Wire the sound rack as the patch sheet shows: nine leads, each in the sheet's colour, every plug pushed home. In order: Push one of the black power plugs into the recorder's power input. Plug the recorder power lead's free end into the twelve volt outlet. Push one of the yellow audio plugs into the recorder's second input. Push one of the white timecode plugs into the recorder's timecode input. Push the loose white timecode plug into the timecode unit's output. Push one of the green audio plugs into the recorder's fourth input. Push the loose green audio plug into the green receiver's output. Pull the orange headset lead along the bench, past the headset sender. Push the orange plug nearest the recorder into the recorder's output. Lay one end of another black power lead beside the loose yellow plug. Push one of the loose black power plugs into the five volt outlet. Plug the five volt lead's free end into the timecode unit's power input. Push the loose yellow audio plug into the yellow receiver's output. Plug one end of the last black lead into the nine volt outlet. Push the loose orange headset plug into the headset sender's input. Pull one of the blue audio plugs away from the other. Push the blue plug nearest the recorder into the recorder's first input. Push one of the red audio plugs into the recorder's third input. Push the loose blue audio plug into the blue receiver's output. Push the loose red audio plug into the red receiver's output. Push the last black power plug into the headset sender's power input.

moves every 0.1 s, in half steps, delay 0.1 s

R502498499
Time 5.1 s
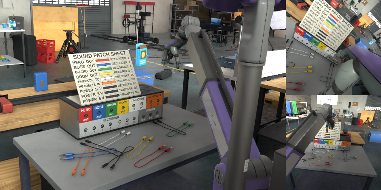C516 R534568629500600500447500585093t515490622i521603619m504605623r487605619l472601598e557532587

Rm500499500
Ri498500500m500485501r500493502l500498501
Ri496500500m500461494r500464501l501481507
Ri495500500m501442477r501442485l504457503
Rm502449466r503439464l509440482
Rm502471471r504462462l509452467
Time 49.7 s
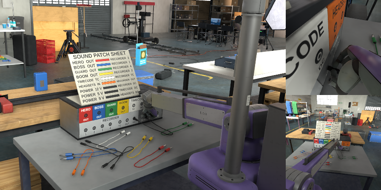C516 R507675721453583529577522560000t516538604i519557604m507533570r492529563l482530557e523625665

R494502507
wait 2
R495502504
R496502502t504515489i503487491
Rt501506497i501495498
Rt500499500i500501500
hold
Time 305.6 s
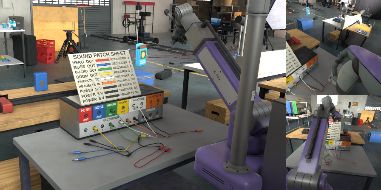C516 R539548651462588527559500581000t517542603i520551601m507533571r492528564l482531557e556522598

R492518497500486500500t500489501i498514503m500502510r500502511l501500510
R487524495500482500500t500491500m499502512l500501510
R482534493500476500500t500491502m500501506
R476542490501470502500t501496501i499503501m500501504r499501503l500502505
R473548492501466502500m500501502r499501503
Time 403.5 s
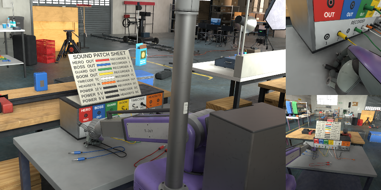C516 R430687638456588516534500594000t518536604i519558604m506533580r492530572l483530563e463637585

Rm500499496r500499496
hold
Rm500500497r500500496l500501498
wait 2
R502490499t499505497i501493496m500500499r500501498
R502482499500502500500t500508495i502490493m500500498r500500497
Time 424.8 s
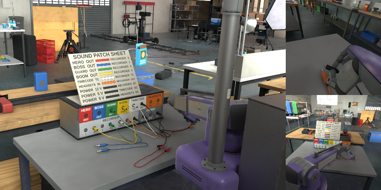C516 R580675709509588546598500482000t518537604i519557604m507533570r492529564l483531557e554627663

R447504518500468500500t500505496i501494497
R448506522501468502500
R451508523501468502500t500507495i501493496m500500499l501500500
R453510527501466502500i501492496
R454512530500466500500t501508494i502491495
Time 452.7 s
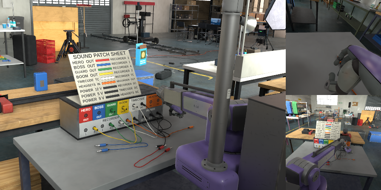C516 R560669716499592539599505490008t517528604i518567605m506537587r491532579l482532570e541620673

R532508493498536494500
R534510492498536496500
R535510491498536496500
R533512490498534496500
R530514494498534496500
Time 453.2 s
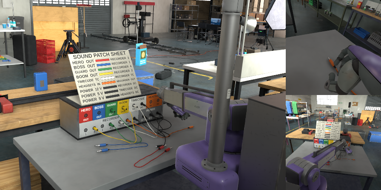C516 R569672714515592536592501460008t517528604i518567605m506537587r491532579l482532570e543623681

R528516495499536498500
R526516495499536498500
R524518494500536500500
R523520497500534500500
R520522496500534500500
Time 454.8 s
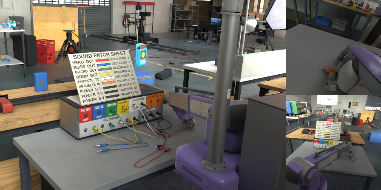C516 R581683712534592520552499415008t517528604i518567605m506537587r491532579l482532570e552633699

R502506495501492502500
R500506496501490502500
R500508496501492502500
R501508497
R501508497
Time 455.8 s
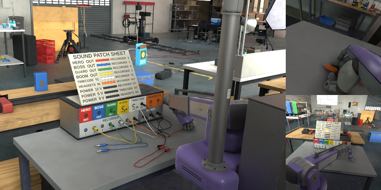C516 R581687711532592522557500418008t517528604i518567605m506537587r491532579l482532570e552636697

Ri499501501
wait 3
Ri500500501
Rt500504500i500496499
Rt500505500i501495499
Ri501495499
R501498497i501495499
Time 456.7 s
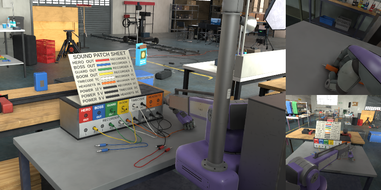C516 R581687711532592522557500418002t517533604i518563604m506536587r491532579l482532570e552636697

Ri500496499
Rt500501500i500496499
Rt500503500i500496499
Rt500504500i500496499
Rt500500499i500499500
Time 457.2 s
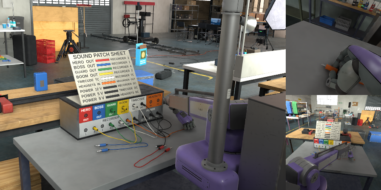C516 R581687711532592522557500418000t517535604i519558604m506536587r491532579l482532570e552636697

R499500498t501502498i501498499m500499497r501499497l501500499
Rt501503498i501497498m500498496r501499496l501499496
R500500500t501505498i501496498m500498496r500499496l502499496
R502500499t500504499m500498496r500499496l502499496
Rm500498496r500499496l501499496
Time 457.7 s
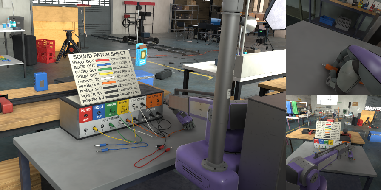C516 R581687711532592522557500418000t518536604i520558603m506534583r492531575l483531566e552636697

Rm500499496r500499496l501499496
Rm500499496r500499496
R502502499m500499496r500499496l501500498
Rm500499496r500499496
hold
Rm500500497r500500496l500501499
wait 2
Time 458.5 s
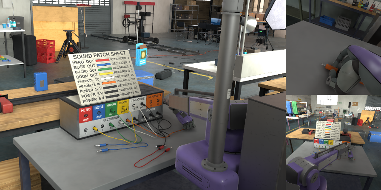C516 R581687711532592522557500418000t518536604i520558604m507532574r492529567l483531559e552636697

Rt500504498i501494497r500500497
R502500499t500507496i501491495
Rt500509495i501490494m500500498r500500497l501500500
Rr500500497l500500499
R501502497t501510494m500500498
Rm500500498
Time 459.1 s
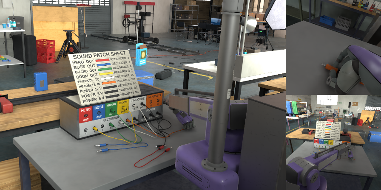C516 R581687711532592522557500418000t518536604i519557603m507532572r492529565l483531558e552636697

hold
hold
R500492500
R498486501
R497482503
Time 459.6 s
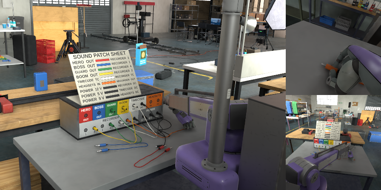C516 R581686712532592522557500418000t518537604i519557603m507532570r492529565l483531557e552635697

R495482504500496500500
R495484504500490500500
R493486505500484500500
R492488506502480499500
R490488507502474499500
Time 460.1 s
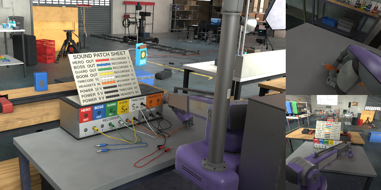C516 R579683713530592524563500422000t518537604i519557603m507532570r492529565l483531557e550632695

R487486505499470498500
R485486506499468498500
R483486507502468499500
R482486508502468499500
R480484509500468500500
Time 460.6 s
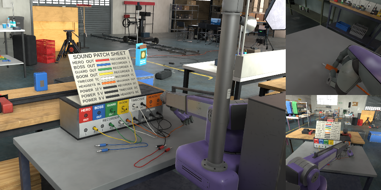C516 R575680715523592532581500441000t518537604i519557603m507532570r492529565l483531557e545630688

R480484509500470500500
R482484508500470500500
R482486508500468500500
R479486507501468502500
R479488507503472501500
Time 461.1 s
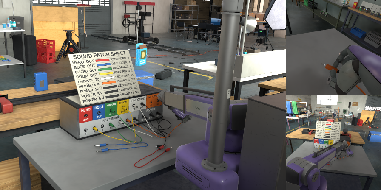C516 R570677718514592536594499466000t518537604i519557603m507532570r492529565l483531557e543627682

R483490505502478499500
R486492504500482500500
R491492504500486500500
R494494502501490502500
hold
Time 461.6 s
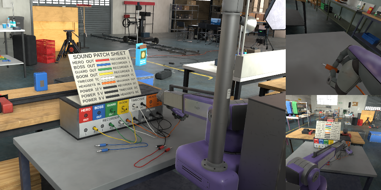C516 R566675720508592538598499482000t518537604i519556603m507532570r492529565l483531557e542625678

hold
hold
R497494499500496500500
R490490498500492500500
R483484496501488502500
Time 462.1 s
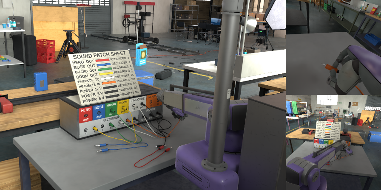C516 R564674720506592539599500486000t518537604i519557603m507532570r492529565l483531557e541625677

R476478495500484504500t501510493i502492496r500500498l501500500
R472474495500478504500
R465470495500472504500
R460468498500468504500
R454464500501466506500
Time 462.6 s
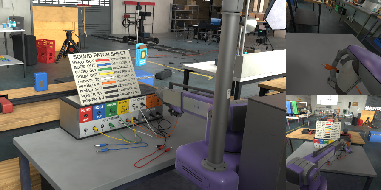C516 R556668719495592538600503506000t518537604i522557604m507532570r492529564l483531557e539619671

R452462499501466506500
R454464498501466506500
R454470498501468506500
R456472499500470504500
R457476501498472505500
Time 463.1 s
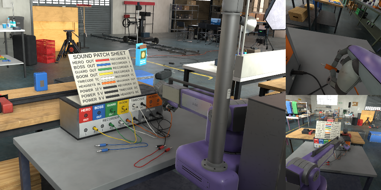C516 R543660719480592534594507534000t518537604i522557604m507532570r492529564l483531557e537611666

R460480502498472505500
R458482503498472505500
R460482502498474505500
R464484502498474505500
R469488504500474504500
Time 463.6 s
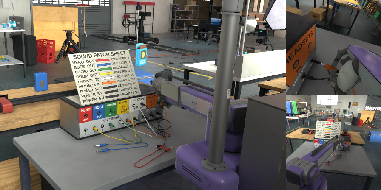C516 R532656720470592526583512555000t518537604i522557604m507532570r492529564l483531557e536606665

R476490506500480504500
R481492506499486503500
R480492509499492503500
R477492512
R478492514
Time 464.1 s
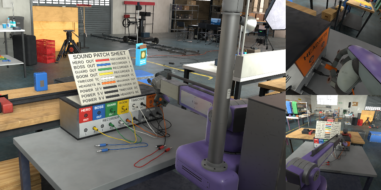C516 R526654722465591522576514564000t518537604i522557604m507532570r492529564l483531557e534605667

R484494513
R491496508
Rt502510493i499491495
hold
hold
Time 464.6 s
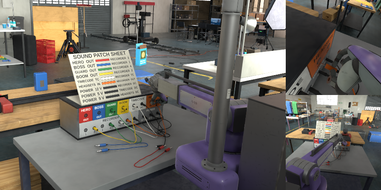C516 R523654724465591522576514564000t518537604i520557604m507532570r492529564l483531557e532604669

hold
hold
R502496499499498498500
R503494501496498495500
R502492506493498494500
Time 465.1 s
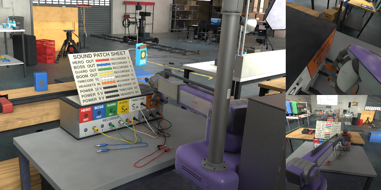C516 R523654724466592520576514564000t518537604i520557604m507532570r492529564l483531557e531604670

R501494508491498493500
R501496506493498494500
R500496504497498497500
R500496504
R500498504
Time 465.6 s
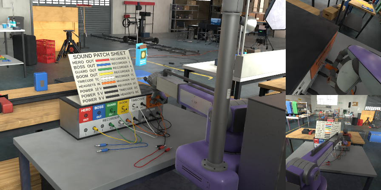C516 R523653726469594516575514565000t518537604i520557604m507532570r492529564l483531557e530602674

R497498503
R497498503
R497498503
R501498497
hold
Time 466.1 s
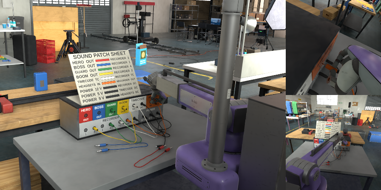C516 R523653726469594516575514565000t519537604i520557604m507532570r492529564l483531557e529602674

hold
R502498499
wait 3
R501500497
hold
R500498500
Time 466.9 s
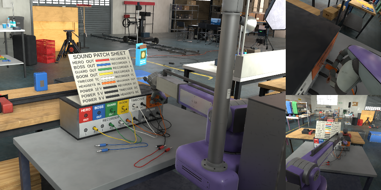C516 R523653726469594516575514565000t519537604i520557604m507532570r492529564l483531557e529603674

R499496503
R498496505
R497496503t501508494i500493496
R497498503t501507495i500495497
R497498503t502505495i501496497
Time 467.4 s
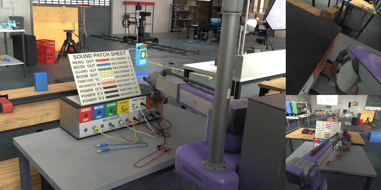C516 R522653727469594516575514565000t518537604i519557604m507532570r492529564l483531557e529602675

R497498503t502507495i501495497
R497498503t502507494i501493496
R502498499t501508494i501491495
Ri502491495
hold
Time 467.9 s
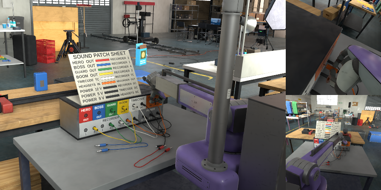C516 R521653727469594516575514565000t520537603i519558604m507532570r492529564l483531557e528602675

hold
hold
R501498497
hold
R498498501
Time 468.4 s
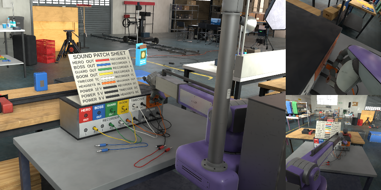C516 R522653727469594516575514565000t520537603i520557604m507532570r492529564l483531557e528602675

R497498503
R496496506i501491494
R494496507
R494496507
R494498507
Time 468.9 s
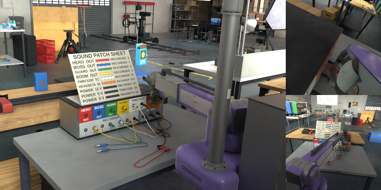C516 R521653728469594516575514565000t519538603i519557604m507532570r492529564l483531557e528602676

R502498499
hold
hold
hold
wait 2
Rt499509494i502490493
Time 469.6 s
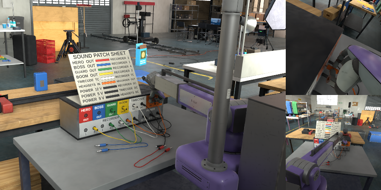C516 R521653728469594516575514565000t519537603i519557604m507532570r492529564l483531557e528602676

R500500500t500513492i503486491
R499500503t501515489i504484488
R498500505t500514491i503485490
R494500507t501516489i504484488
R494500507t501518487i504482486
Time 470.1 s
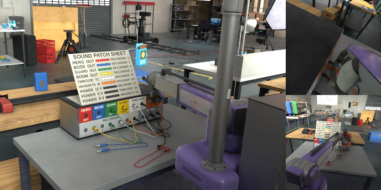C516 R520653729469594516575514564000t518537604i519557604m507532570r492529564l483531557e527602677

R494502507
R495502509
R493502509
hold
hold
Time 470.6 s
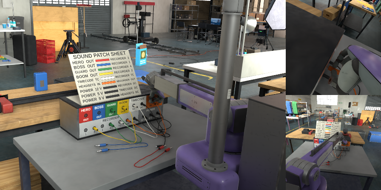C516 R520653730469594516575514564000t515538604i519557604m507532570r492529564l483531557e527602678

hold
hold
hold
Rt506518485i504484489
hold
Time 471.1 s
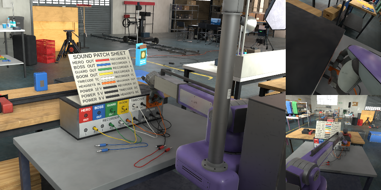C516 R520653730469594516575514564000t515537605i519556603m507532570r492529564l483531557e527602678

R498500501
R499500498t503513492i502489493
Rt499504498i500498499r500500499
R500500500t498500499i500501500r500500499
Rt498499500r499500500
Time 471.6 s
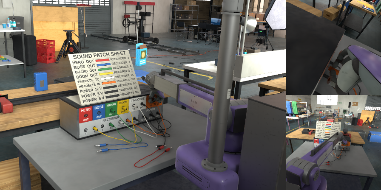C516 R520653730469594516575514565000t516537605i519556602m507532570r493529564l483531557e527602678

Rt499499500i500502501r499500500
Rt499498500r500500499
Rt499495500i499505501r500500499
Rt500492501i498508502m500501507r500500503l500500505
Rt501495500m500502507r499501506
Rt502499499i499503501m500501507l499501509
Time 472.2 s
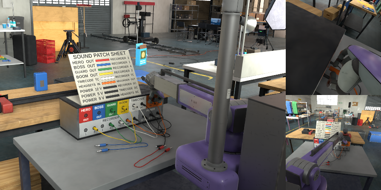C516 R520653730469594516575514565003t515530605i518563604m507533574r492529567l483531559e527602678

Rm500500507l500500505
R501502497503500503500m500501507r500501503l500500503
R501506497504500505500r500501503l500500505
R506508493506500504500m500501503r500501503
R508506492m500501503r500501503
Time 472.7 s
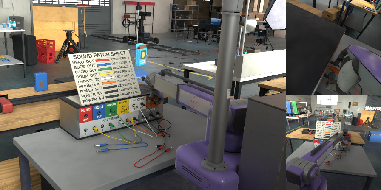C516 R519654730467593517575514565004t517530604i518565605m507534583r492531574l482531567e528604676

R508504492503500503500r500501503l501501502
R504502494501500502500m499502503l501501502
hold
Rm499502503
Rl500501501
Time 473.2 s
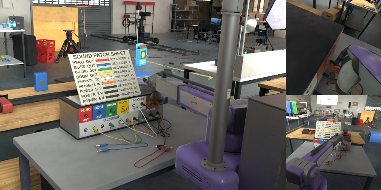C516 R520655728466592519575514565005t517531604i518565605m506536586r492532578l482532570e529605675

Rm500502503
hold
R502498499
R504496498t500501500
R504496498t500504500i500496500m500500501
Rt501505500i501495499m500499500
R501496497i501495499m500499499
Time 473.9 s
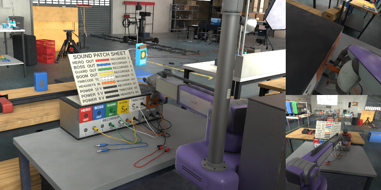C516 R521655728466592519575514565001t517533604i518562605m506537588r492532578l482532570e529605675

Rt500499500i501495499
Rt500497500i501495499
R502498499t500502498i500496498m500500499r500499499
Rt501511494i502490493m500499496r500498496l501500497
Rt502519489i503485488m500498496l502499496
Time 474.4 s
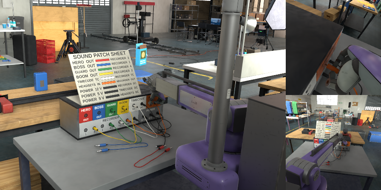C516 R521655728466592519575514565000t518534603i519557603m506536586r492531577l482532569e529605674

Ri503485488m500498496r500499496
Rt502519489i503483487m501498496r500499496l502499496
Rm501498496r500499496l501499496
Rm500499496r500499496l501499496
Rm500499496r500499496l501499496
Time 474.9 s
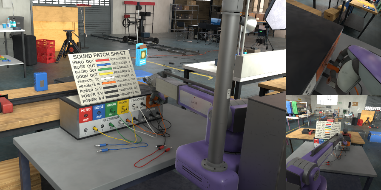C516 R521655728466592519575514565000t518537604i520557603m507533579r492529571l483530563e529605674

Rm500499496r500499496l501500497
R498494501m500499496r500499496
R497494503m500499496r500499496l500501498
R495494504
R493496505m500500497r500500497l500501498
